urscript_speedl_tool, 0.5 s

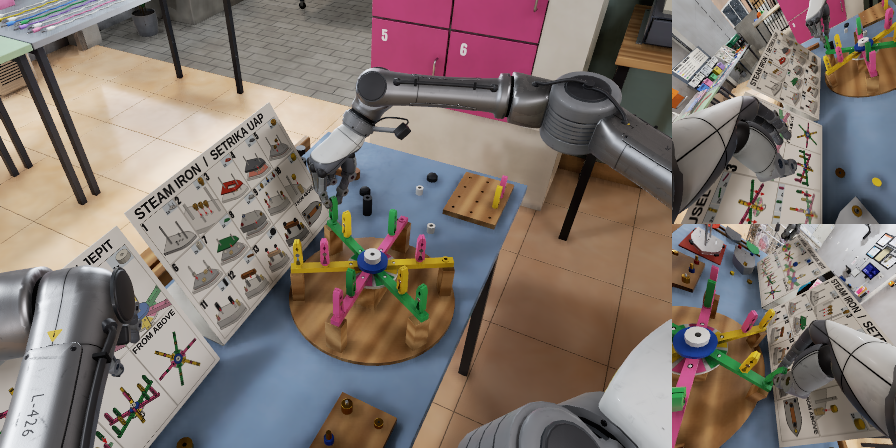R -20 651 824, -3 100 -1, -85 -3 -52, 0, tips 17 40 134, 18 61 135, 7 49 68, -11 46 60. L -288 560 404, 0 100 0, 7 0 -100, 32, tips 15 -27 134, 25 -75 135, 7 -75 135, -11 -44 71. Base. Camera 804, -1 66 76, 100 2 0

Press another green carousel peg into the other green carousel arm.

speedl(in_tool([-0.001, 0.000, 0.015, 0.00, 0.00, 0.00]), a=5) # right
rq_move(255) # right
set_thumb([-0.002, 0.000, 0.000]) # right
set_index([0.000, 0.000, 0.000]) # right
set_middle([0.000, 0.000, 0.000]) # right
set_ring([0.000, 0.000, 0.000]) # right
speedl(in_tool([0.000, 0.000, 0.000, 0.00, 0.00, 0.00]), a=5) # left
rq_move(176) # left
set_thumb([0.000, 0.000, 0.000]) # left
set_index([0.000, 0.000, 0.000]) # left
set_middle([0.000, 0.000, 0.000]) # left
set_ring([0.000, 0.000, 0.000]) # left
set_base([0.000, 0.000, 0.000])
